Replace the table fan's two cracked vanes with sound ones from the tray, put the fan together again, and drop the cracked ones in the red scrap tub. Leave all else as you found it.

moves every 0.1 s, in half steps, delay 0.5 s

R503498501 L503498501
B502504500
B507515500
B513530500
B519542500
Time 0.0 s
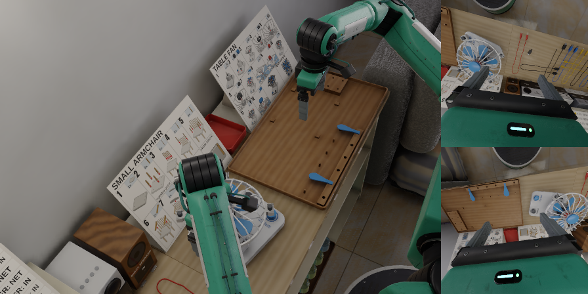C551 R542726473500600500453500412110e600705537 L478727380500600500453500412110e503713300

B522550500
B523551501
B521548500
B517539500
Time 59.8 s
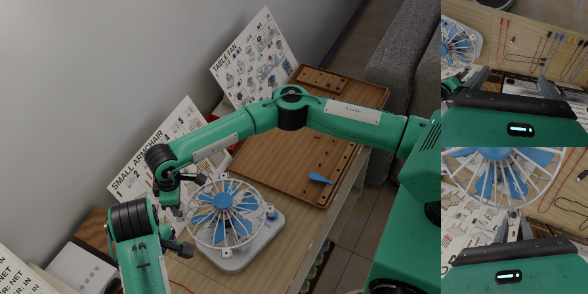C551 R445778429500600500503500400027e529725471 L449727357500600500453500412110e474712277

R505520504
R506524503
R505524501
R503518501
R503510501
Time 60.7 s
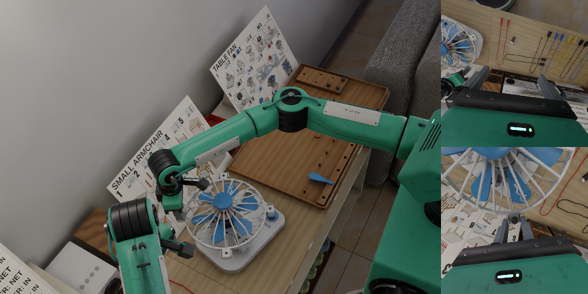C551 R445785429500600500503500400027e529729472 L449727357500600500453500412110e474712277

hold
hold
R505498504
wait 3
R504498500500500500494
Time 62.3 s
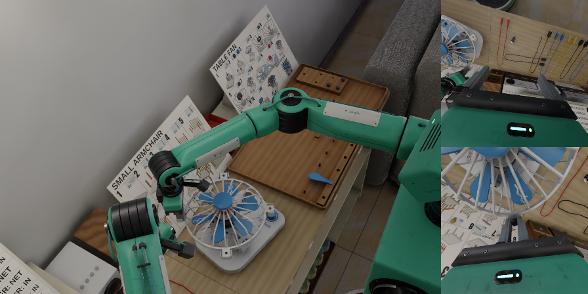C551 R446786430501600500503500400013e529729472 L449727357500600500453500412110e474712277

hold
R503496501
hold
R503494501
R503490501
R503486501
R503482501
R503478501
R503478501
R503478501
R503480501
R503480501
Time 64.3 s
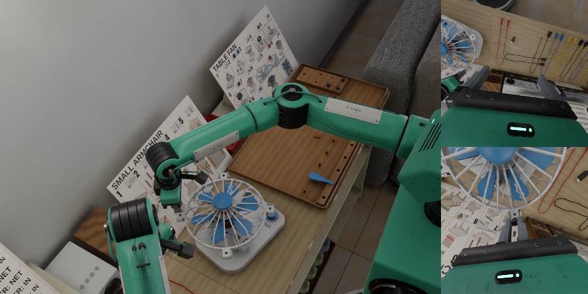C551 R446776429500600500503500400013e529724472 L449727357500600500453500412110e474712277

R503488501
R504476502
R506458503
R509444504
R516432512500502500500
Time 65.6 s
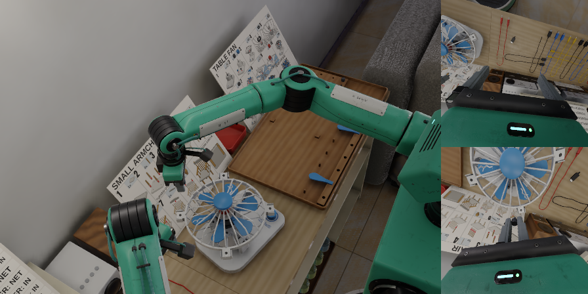C551 R454758438500600500494500400013e536715482 L449727357500600500453500412110e474712277

R572502578499530498500
R572506578499528498500
R572506578499528498500
R571508579502528499500
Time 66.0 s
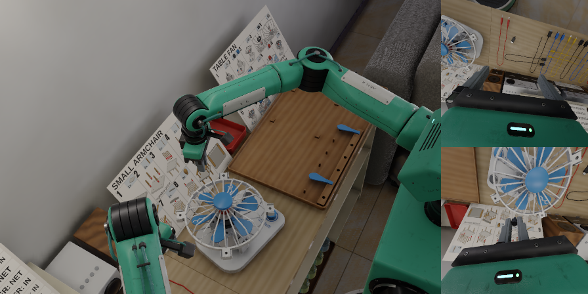C551 R468759454499600500473499404013e549716500 L449727357500600500453500412110e474713277

R568510579502528499500
R568516579500528500500
R566518580500528500500e579510538
R564522581499528498500
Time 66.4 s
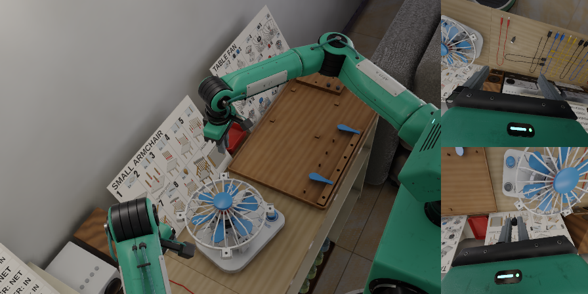C551 R483760470500600499453499412013e565717514 L449727357500600500453500412110e474713277

R563524579499526498500
R561526578500526500500
R562524580500528500500
R562524580500528500500
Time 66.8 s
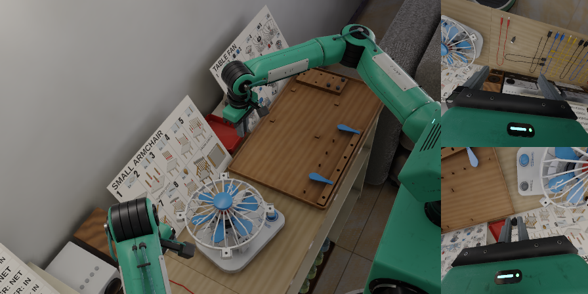C551 R495763485499600500438499422013e578719521 L449727357500600500453500412110e474713277

R562524580502526499500e571508512
R562526580502526499500
R559524579500528500500
R558524577500528500500
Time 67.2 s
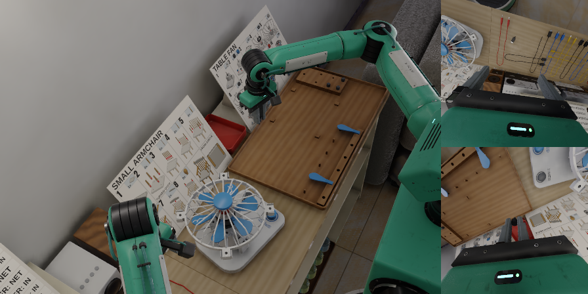C551 R508768502500600500424499436013e596722528 L449727357500600500453500412110e474713277

R560522576500526500500
R561524578502526499500
R559524579502526499500
R562524580500528500500e546504497
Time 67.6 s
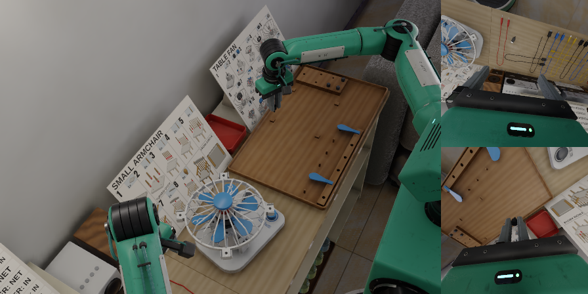C551 R521774520500600500412500452013e612725531 L449727357500600500453500412110e474713277

R561524578501528502500
R561522578503528501500
R559524579502526499500
R559524579500526500500
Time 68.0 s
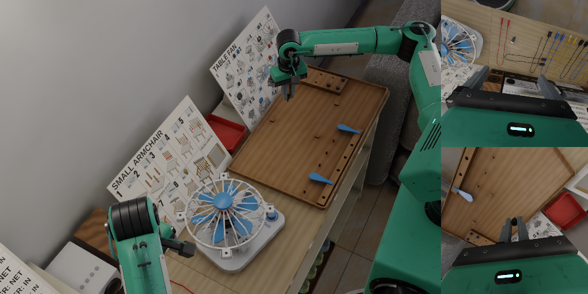C551 R533779536500600500404500470013e625728531 L449727357500600500453500412110e474713277

R558524577500526500500
R561524578500528500500
R561524578502528499500
R562524580503528501500
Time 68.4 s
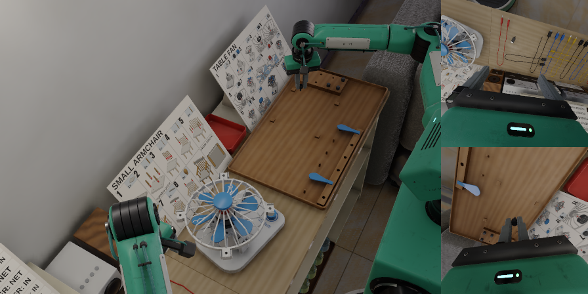C551 R547785556500600500400500493013e637730530 L449727357500600500453500412110e474712277

R559524579503526501500
R561522578502526499500e497500502
R560522576502526499500
R560522576501528502500
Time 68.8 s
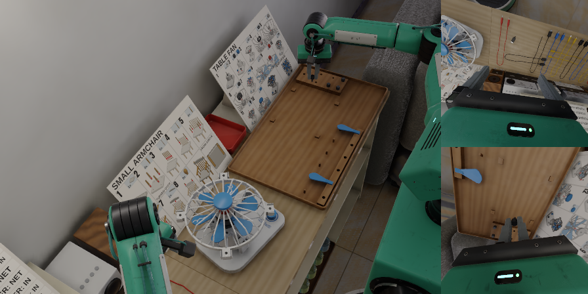C551 R560791573500600499401500513013e642731529 L449727357500600500453500412110e474712277

R558526573500526500500
R547540563502520499500
R534554547502514499500
R520562528
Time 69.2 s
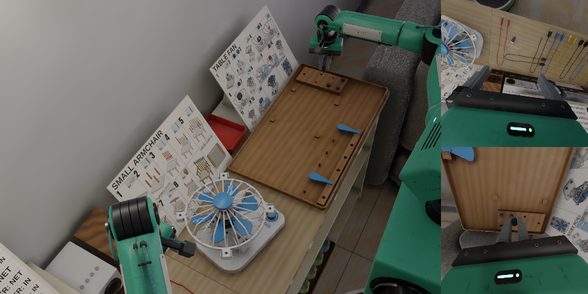C551 R573797590500600500405500532013e643732529 L449727357500600500453500412110e474712277

R510558513
R505544504
R503526501
R501510497
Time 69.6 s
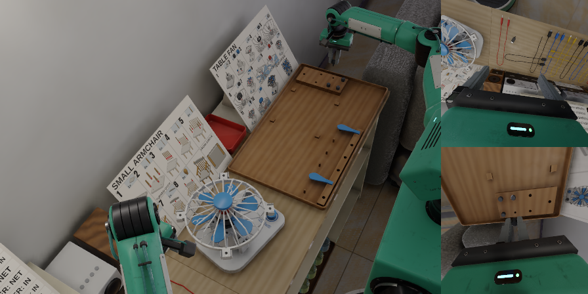C551 R582804603500600499411500546013e639734530 L449727357500600500453500412110e474712277

R501502497
R501498497
hold
hold
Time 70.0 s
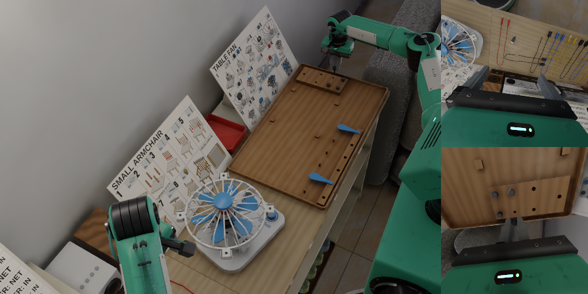C551 R584816606500600500412500547013e634738530 L449727357500600500453500412110e474712277

hold
R498496497
R497494495
hold
hold
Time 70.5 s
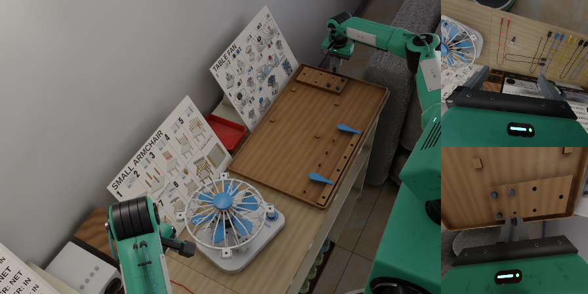C551 R584817606500600500412500547013e633739530 L449727357500600500453500412110e474712277

hold
R500500496
R500502496
R499506494
R499510494
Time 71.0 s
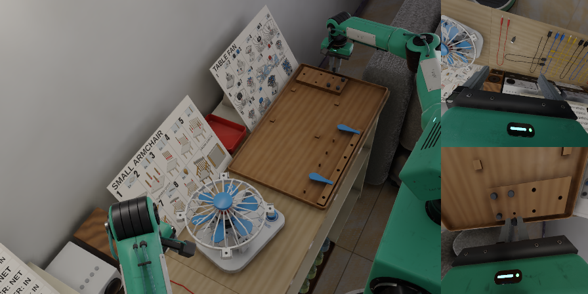C551 R584816606500600500412500547013e634739530 L449727357500600500453500412110e474712277

R500514496
R501516495
R501516495
R501516497
R501514497
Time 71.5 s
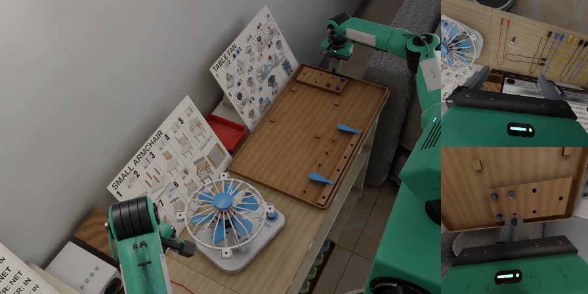C551 R583818606500600500412500547013e633739530 L449727357500600500453500412110e474712277

R501512497
R501508497
R501504497
hold
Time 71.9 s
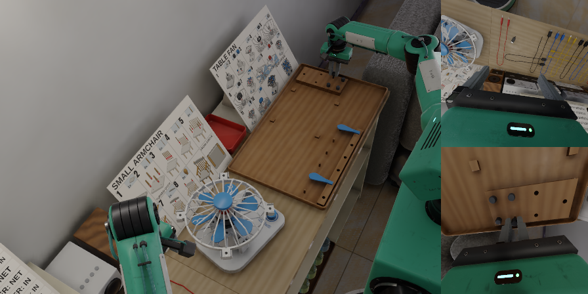C551 R583822605500600500412500547013e633741530 L449727357500600500453500412110e474712277

hold
R501498497500502500514
hold
hold
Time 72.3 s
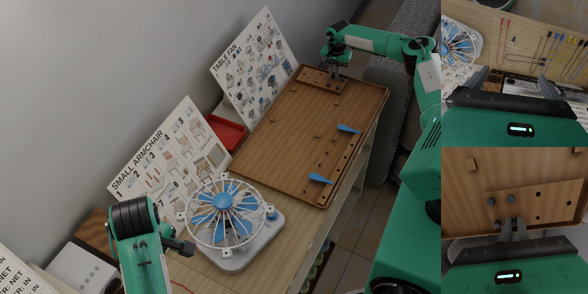C551 R583825605500600500412500547013e632742530 L449727357500600500453500412110e474712277

hold
hold
hold
hold
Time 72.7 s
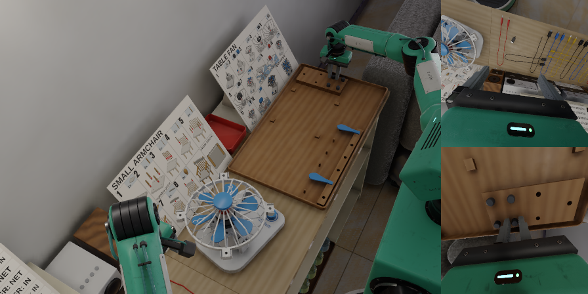C551 R583825605500600500412500548027e632742530 L449727357500600500453500412110e474712277

hold
R501486497
R501472497500500500504
R502454499
R500440496e510474501
R495430487501498502500
R485426474
R474436450500496500500
R459452429499494498505
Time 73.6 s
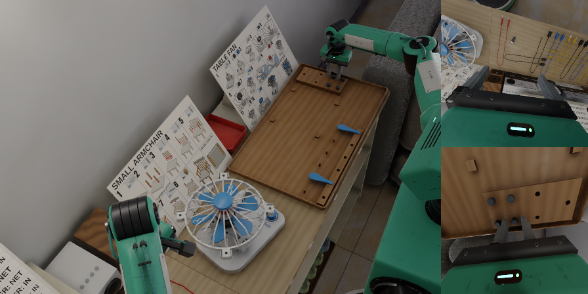C551 R583821605500600500412500548031e633740530 L449727357500600500453500412110e474712277

R452462417500492500500
R449464414500492500503
R450466413500492500500
R448466412498492501500
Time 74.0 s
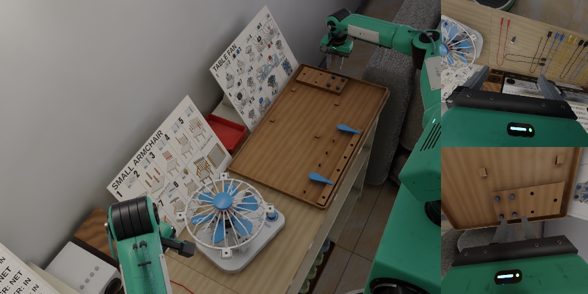C551 R581808602499600500412499547031e640734529 L449727357500600500453500412110e474713277

R448466412498492501500
R448466412497492499505e490490503
R451466410499492498500
R451466410500492500503
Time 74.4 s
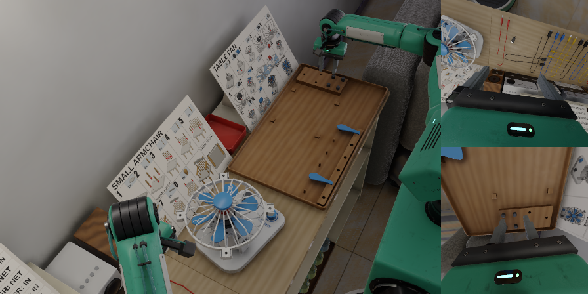C551 R572800587500600501409499542039e645733528 L449727357500600500453500412110e474713277

R452468412498492501500
R450468413498492501503
R449470411500492500500
R449470411500492500503e458490508
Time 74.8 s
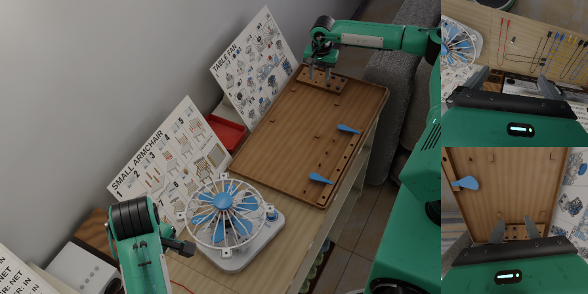C551 R560793567500600500407500536044e645731528 L449727357500600500453500412110e474712277

R450468413498492501500
R450466413498492501500
R450468413500492500500
R450468413500492500505e436488504
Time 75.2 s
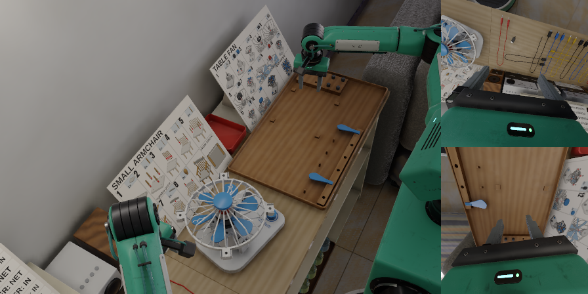C551 R549786548500600501405499531050e640730529 L449727357500600500453500412110e474712277

R449468414498492501500
R451466415498492501503
R451466415500492500500
R450466413500492500503e421478494
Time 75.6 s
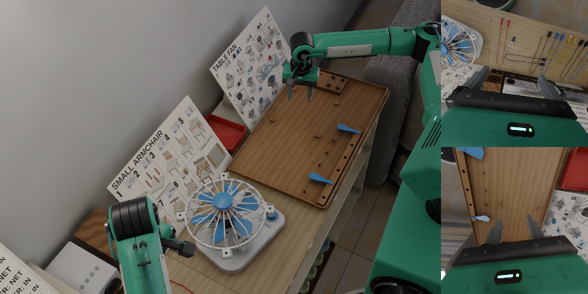C551 R539780530500600501403499525053e631728531 L449727357500600500453500412110e474712277

R450468413499492498500
R450466413500492500500
R450466413498492501500
R452468412498492501505
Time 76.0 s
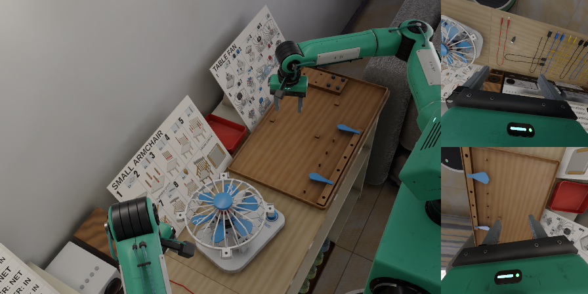C551 R528773512499600500402499519061e617726531 L449727357500600500453500412110e474712277

R452468412500492500500
R451470415500492500503
R450472416500492500500e417478467
R449478414498494501500
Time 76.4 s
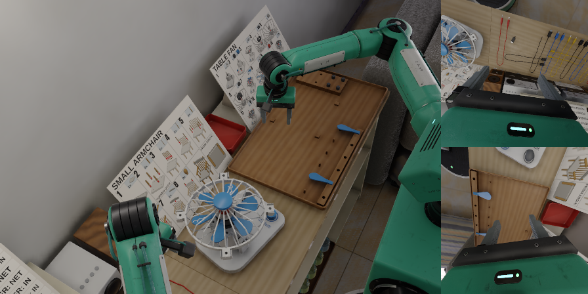C551 R517767494500600501401500514064e600721529 L449727357500600500453500412110e474713277

R449482414499494503500
R449488411500494500500
R449492411500494500500
R448496412500494500500
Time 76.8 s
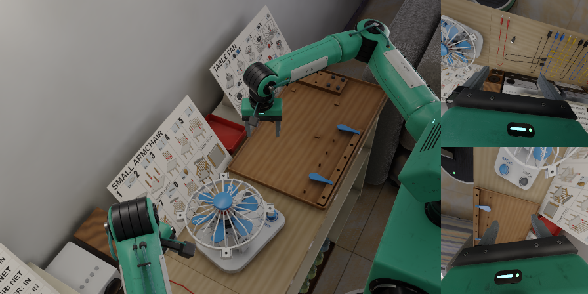C551 R506760475500600500400500508072e582717523 L449727357500600500453500412110e474713277

R449498414499494503500e424490440
R449500414499494503500
R452504419499494503500
R457514428500494500500
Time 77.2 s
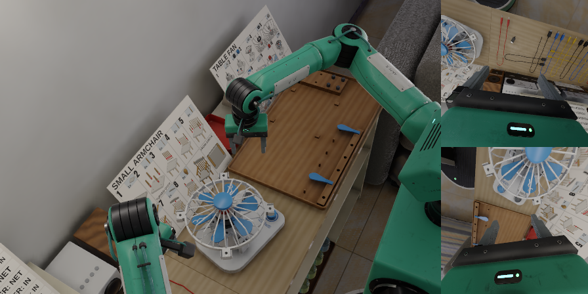C551 R495757457501600500400501504072e565714513 L449727357500600500453500412110e474713277

R472528454
R489542481
R499540498
R504530502
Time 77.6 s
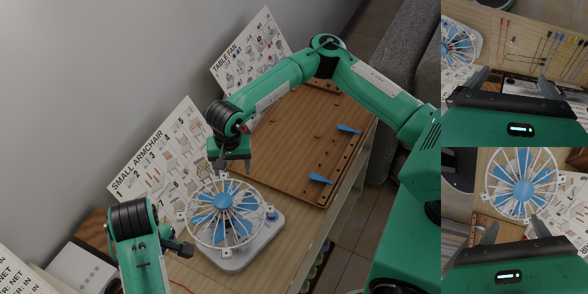C551 R483757438500600500400500499072e549712499 L449727357500600500453500412110e474712277

hold
R504504500
hold
hold
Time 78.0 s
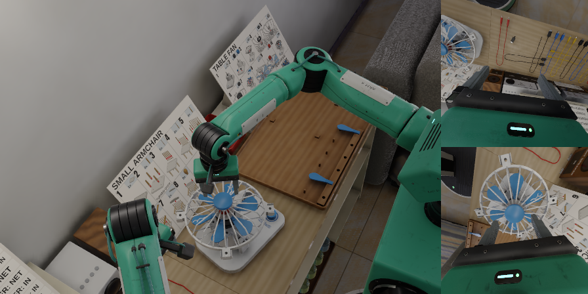C551 R477764430501600501400501497072e544716494 L449728357500600500453500412110e474712277

hold
R503498501
R504498502
R505500504
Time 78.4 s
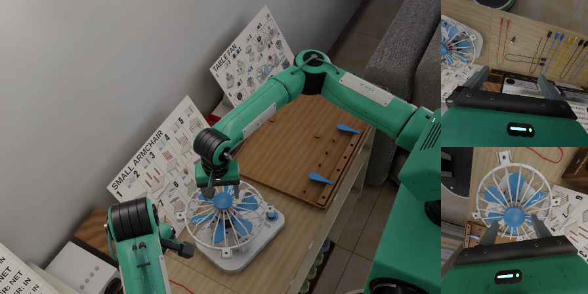C551 R477767430500600500400500497072e544717495 L449727357500600500453500412110e474712277

hold
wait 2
R503502501500500500503
R503506501498500501497
R503514501
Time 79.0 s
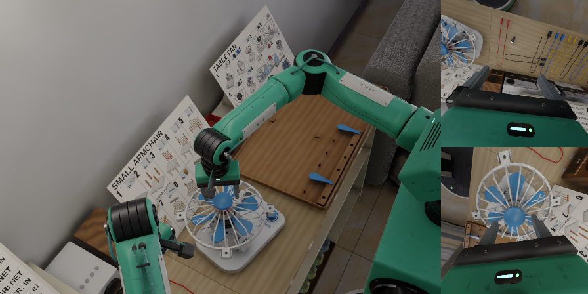C551 R478767430500600500400500497072e544717495 L449727357500600500453500412110e474712277

R504518502
R504520502
R504520502501500502497
R503516501500500500507
R503510501500500500500
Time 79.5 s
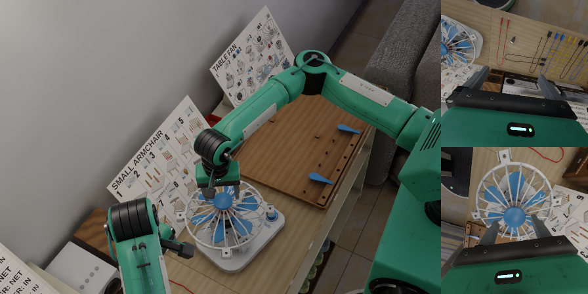C551 R478769430500600500400500497069e545719496 L449727357500600500453500412110e474712277

R503504501
hold
hold
hold
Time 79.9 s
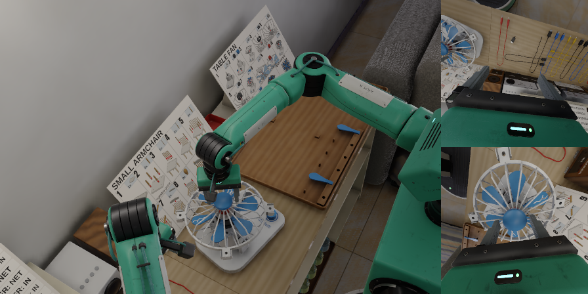C551 R478773431499600500400499497066e545721496 L449727357500600500453500412110e474712277

hold
R503498501500500500493
hold
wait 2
R503498501500500500460
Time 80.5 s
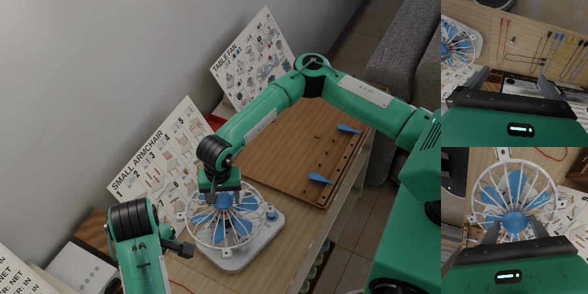C551 R478774430500600500400500497066e545721496 L449727357500600500453500412110e474712277

R503498501500500500460
R504498500500500500490
R504498500500500500490
R503498501500500500490
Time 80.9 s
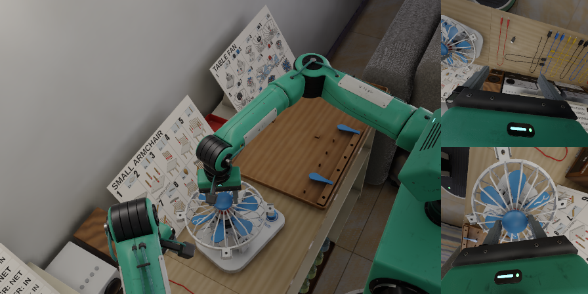C551 R478774430500600500400500497059e545721496 L449727357500600500453500412110e474712277

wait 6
R503496501
R503494501
R503492501
R503490501
R503490501
hold
R503494501
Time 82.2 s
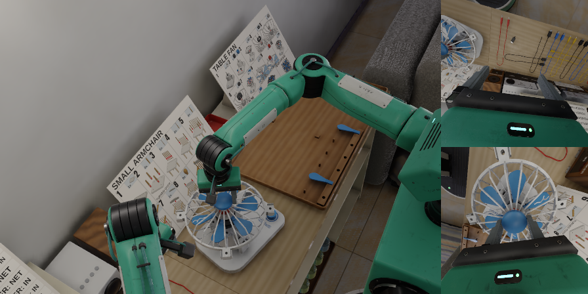C551 R478774430500600500400500497052e544721496 L449727357500600500453500412110e474712277

hold
hold
hold
R504492500
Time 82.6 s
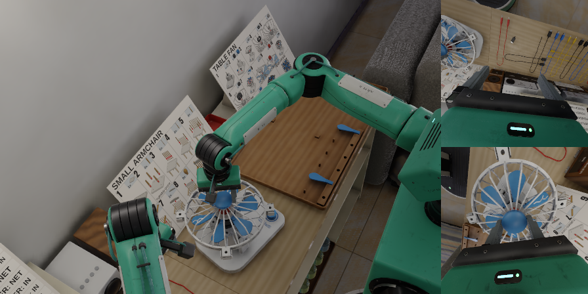C551 R478773431500600500400500497052e545720496 L449727357500600500453500412110e474712277

R504484500
R503474501
R503464501
R503454501
